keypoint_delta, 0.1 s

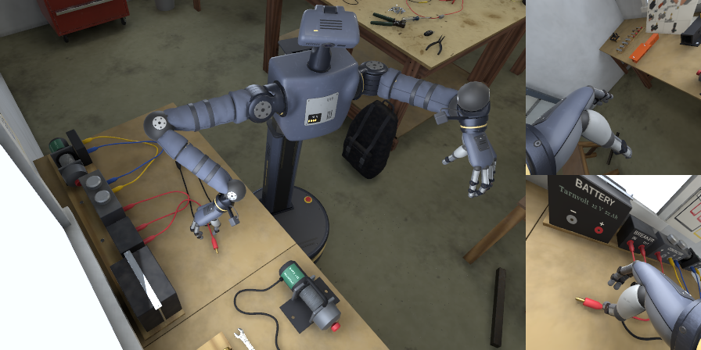R -139 1183 650, 2 100 -8, -98 0 -21, 32, tips 15 23 124, 24 70 125, 6 70 125, -10 40 66, -21 39 60. L 577 787 625, 0 100 0, -36 0 93, 96, tips 15 12 123, 21 -106 124, 4 -106 125, -13 -107 122, -28 -104 102. Base. Camera 1248, 4 79 61, 100 -5 0

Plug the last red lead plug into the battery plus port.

R512513495500500507503500496t500500500m500500500r500500499l500500499 L500500500 B500500500
